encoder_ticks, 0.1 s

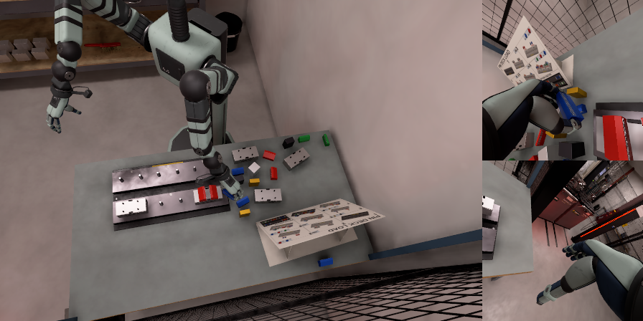R joints 152 19 32 109 38 -9 -9, 539 -159 1178, 0 0 -100, 100 0 0, 81, tips 13 -10 103, 18 89 104, 3 90 105, -11 90 102. L joints 139 7 -23 124 23 0 64, 371 468 1018, 1 0 -100, -3 -100 0, 50, tips 13 -9 104, 17 -71 105, 3 -71 105, -11 -64 102. Torso joints 822. Base. Camera 689 636 2129, -38 -17 -91, -56 82 8
3781,2266,2416,3284,2477,1942,1948,81,13,-10,103,18,89,104,3,90,105,-11,90,102,3628,2131,1781,3455,2314,2052,2776,50,13,-9,104,17,-71,105,3,-71,105,-11,-64,102,822,0,0,2048

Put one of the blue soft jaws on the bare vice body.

3781,2267,2416,3285,2477,1943,1948,81,13,-10,103,18,89,104,3,90,105,-11,90,102,3624,2068,1852,3436,2320,2023,2784,35,15,-41,97,17,-50,102,3,-60,103,-11,-65,102,822,0,0,2048
